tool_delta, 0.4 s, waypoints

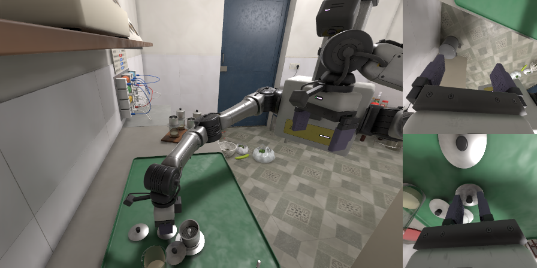R -95 493 389, 0 100 0, -16 0 99, 30. L 270 177 383, 0 100 0, -30 0 95, 94. Base. Camera 1329, 1 43 90, 100 -2 0

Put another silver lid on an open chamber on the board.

R500499509499500500491 L500500500 B500500500
